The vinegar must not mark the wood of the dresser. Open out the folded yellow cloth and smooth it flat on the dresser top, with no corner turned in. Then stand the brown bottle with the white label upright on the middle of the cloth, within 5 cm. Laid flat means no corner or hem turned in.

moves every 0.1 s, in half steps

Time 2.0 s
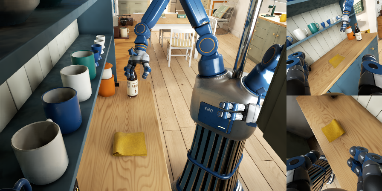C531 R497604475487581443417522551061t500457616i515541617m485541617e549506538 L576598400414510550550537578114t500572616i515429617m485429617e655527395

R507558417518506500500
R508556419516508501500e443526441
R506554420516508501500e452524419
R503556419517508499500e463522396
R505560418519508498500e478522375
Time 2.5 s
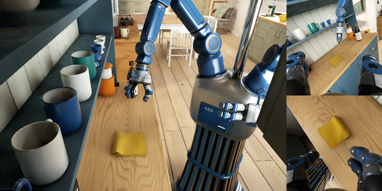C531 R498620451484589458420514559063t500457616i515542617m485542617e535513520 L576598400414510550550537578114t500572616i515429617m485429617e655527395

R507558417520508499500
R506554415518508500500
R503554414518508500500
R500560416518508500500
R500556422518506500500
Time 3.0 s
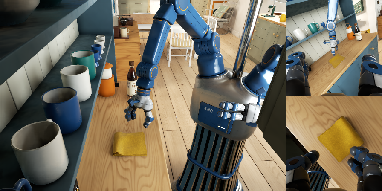C531 R499636427482595475424503565063t500457616i515542617m485542617e536524484 L576598400414510550550537578114t500572616i515429617m485429617e655527395

R503544437513506500500
R505526460507504501500
R503510488503502501500
R500502500
hold
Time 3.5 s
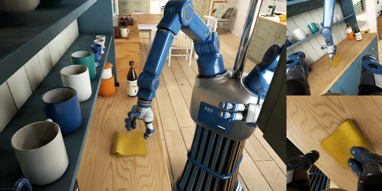C531 R499641420481596480426499567063t500457616i515542617m485542617e538531471 L576598400414510550550537578114t500572616i515429617m485429617e655527395

hold
R496522500511500490500
R490544498520502482500
R487552495521502479500
R487550495519502480500
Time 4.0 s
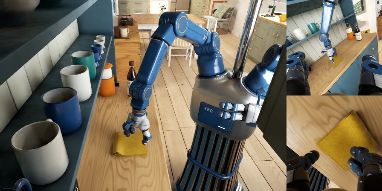C531 R497650419494600494427500568063t500457616i515542617m485542617e534541468 L576598400414510550550537578114t500572616i515429617m485429617e655527395

R492544497515500486500
R497538499508500494500
R500534500
R500532500
R500520500500500500500
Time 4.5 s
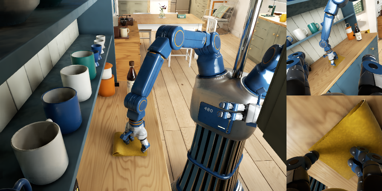C531 R496661418499600500427499568063t500457616i515542617m485542617e531554464 L576598400414510550550537578114t500572616i515429617m485429617e655527395

hold
hold
hold
hold
R500500500
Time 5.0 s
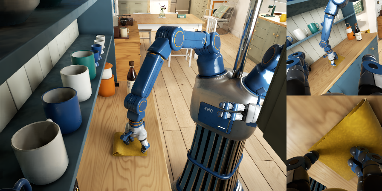C531 R496661418499600500427499568063t500457616i515542617m485542617e531555464 L576598400414510550550537578114t500572616i515429617m485429617e655527395

R500502500
R501504502
R501504502
R500504500
Rt500499500
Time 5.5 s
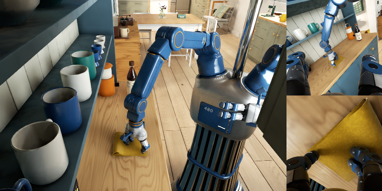C531 R496661418499600500427499568063t500457616i515542617m485542617e530555464 L577598400414510550550537578114t500572616i515429617m485429617e655527395

R501504502
hold
hold
Rt500502500i500498500m500498500
R497504504t500505500i500495500m500495500
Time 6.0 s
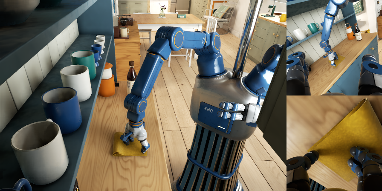C531 R496661418499600499427500568062t500457616i515542617m485542617e530555464 L576598400414510550550537578114t500572616i515429617m485429617e655527395

R495504507
R491506509t500505500i500495500m500495500
R491506509t500505500i500495500m500495500
R490504511t500505500i500495500m500495500
R490506511t500505500i500495500m500495500
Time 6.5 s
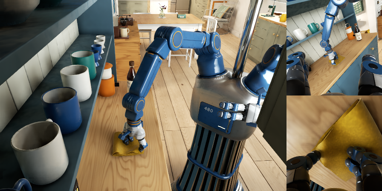C531 R494661420499600499427500568051t500461616i515535617m485535617e529555465 L577598400414510550550537578114t500572616i515429617m485429617e655527395

R490506511t500505500i500495500m500495500
R490504511t500505500i500496500m500495500
R490506511t500505500i500496500m500495500
R490506511t500505500i500496500m500495500
R491506513t500505500i500496500m500495500
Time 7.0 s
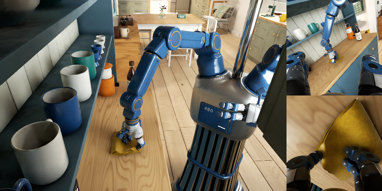C531 R492661422499600499427500568041t500465616i515529617m485529617e528556466 L577598400414510550550537578114t500572616i515429617m485429617e655527395

R491506513t500505500i500496500m500495500
Rt500506500i500496500m500495500
R496506506i500496500m500495500
Rt500501500i500496500m500495500
Rt500499500i500495500m500494500
